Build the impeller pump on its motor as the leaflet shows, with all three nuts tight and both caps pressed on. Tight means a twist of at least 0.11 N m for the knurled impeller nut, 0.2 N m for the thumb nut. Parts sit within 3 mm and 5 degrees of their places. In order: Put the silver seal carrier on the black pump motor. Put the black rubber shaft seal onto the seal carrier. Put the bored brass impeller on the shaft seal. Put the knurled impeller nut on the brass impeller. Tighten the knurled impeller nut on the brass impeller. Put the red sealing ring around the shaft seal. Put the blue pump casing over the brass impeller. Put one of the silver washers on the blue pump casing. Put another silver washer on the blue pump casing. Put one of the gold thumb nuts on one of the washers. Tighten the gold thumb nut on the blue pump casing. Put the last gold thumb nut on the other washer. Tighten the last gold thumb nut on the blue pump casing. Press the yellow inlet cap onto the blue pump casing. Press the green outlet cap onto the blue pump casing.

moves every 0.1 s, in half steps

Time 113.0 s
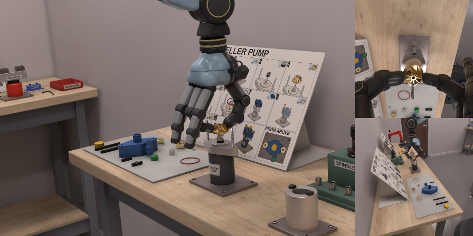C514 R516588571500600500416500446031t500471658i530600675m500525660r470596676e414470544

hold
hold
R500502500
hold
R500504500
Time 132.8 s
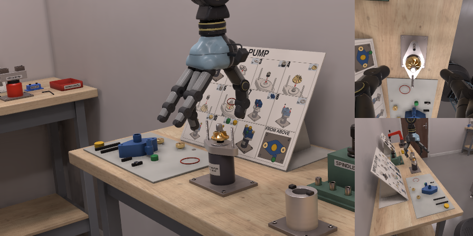C514 R516579571500600500416500446121t500430679i530625657m500574681r470625657e412465544

Rt500482498m500517497
Rt500491497
hold
R500500502500498500500t500498499m500499500
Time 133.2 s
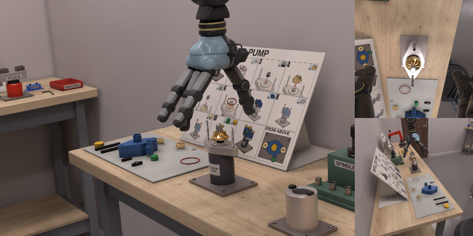C514 R516579571500600500416500446152t500410677i530625657m500590678r470625657e412465544

R500500502500486500500t500503499m500495500
R500500500500470500500t500507500m500491500
R500498500500456500500t500509500m500490500
R500498500500446500500t500510500m500490500
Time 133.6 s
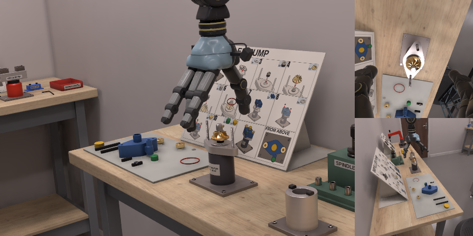C514 R516579571500600500428500431141t500416676i530625657m500581678r470625657e412467543

R500498500500442500500t500509500m500490500
R500500500500440500500t500507499m500490499
R500500500500442500500t500506499m500490499
R500500500500442500500t500506499m500489500
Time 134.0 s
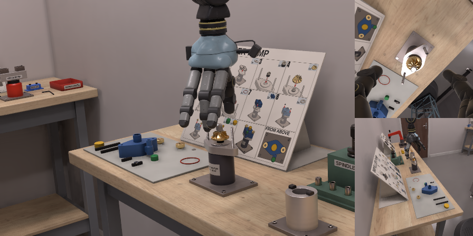C514 R516578571500600500464500407118t500426676i530625657m500568678r470625657e411470541

R500500500500442500500t500507499m500489500
R500500500500442500500t500508500m500489500
R498500500500442500500t500509500m500489500
R498500500500442500500t500509500m500489500
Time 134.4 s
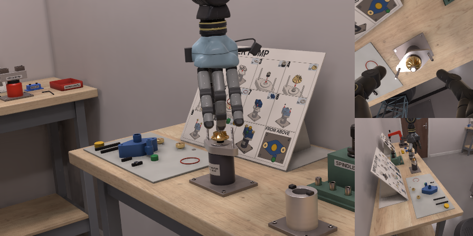C514 R516579571500600500506500400097t500434676i530625657m500554678r470625657e411473540

R500500500500442500500t500509500m500489500
R500500502500442500500t500509500m500489500
R500500502500442500500t500509500m500488500
R500500500500440500500t500509500m500488500
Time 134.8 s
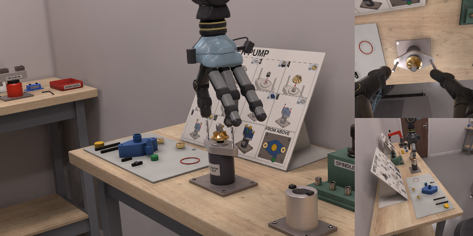C514 R516579571500600500548500412074t500444676i530625657m500541678r470625657e410476538

R500500500500440500500t500509500m500488500
R500500500500442500500t500510500m500489500e497518492
R500500500500442500500t500511500m500490500
R500500500500442500500t500512500m500495500
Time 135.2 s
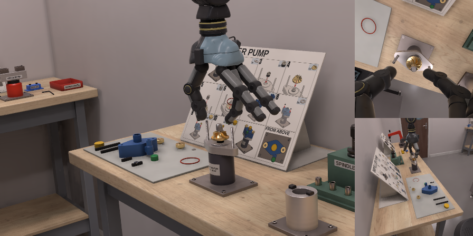C514 R516579571500600500581500441049t500455676i530625657m500527678r470625657e410479537

R500500500500442500500t500512500m500496500
R500500500500442500500t500512500
R500500500500442500500t500512500
R500500502500444500500t500503499m500495499r500499501
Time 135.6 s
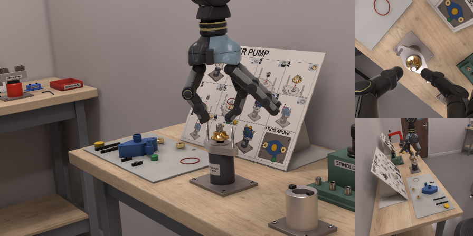C514 R516579571500600500598500480031t500469676i530625657m500523678r470625657e409481536

R498500502500456500500t500509497i500497503m500484494r500494505
R498500500500470500500t500502500i500500499m500501500r500500501
R500498500500486500500t500502500i500500499m500500501
R500498500t500501501i500502498m500509503
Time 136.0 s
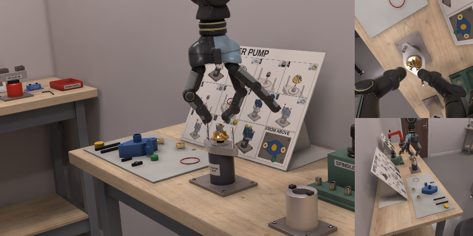C514 R516579571500600500600500504022t500473675i530623658m500519677r470623658e409483536

Rt500501501
Rr500501499
R500500500
R500504500
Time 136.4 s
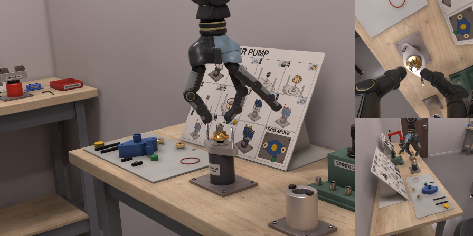C514 R516579571500600500600500504026t500474676i530625657m500523678r470624657e409482536

R500510500
R500514500
R500514502
R500514502
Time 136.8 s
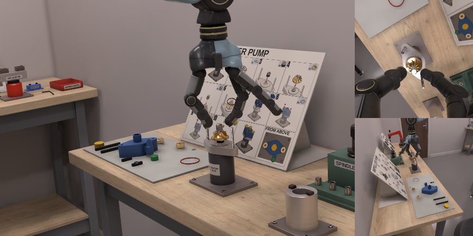C514 R516581571500600500600500504026t500474676i530625657m500523678r470624657e410484536

R498514502
R500512500
R500508500
hold
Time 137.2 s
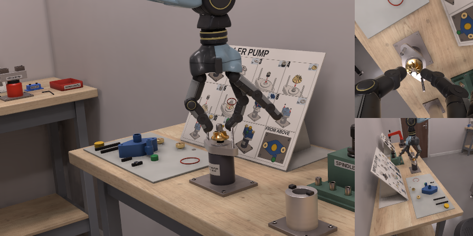C514 R516584571500600500600500504026t500474676i530625657m500523678r470624657e410485536

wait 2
Rt500504500m500497500
R500502502t500505500m500496500
Rt500505500m500496500
Rt500505500m500496500
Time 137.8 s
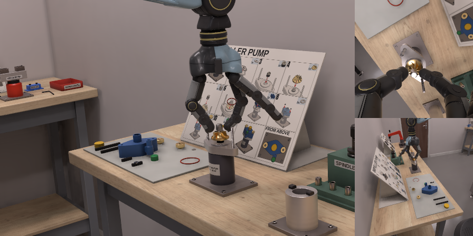C514 R516584571500600500600500504018t500478676i530625657m500520678r470624657e410485536

Rt500505500m500496500
Rt500505500m500496500
Rt500505500m500495500
Rt500504498i500499501m500494498r500500501
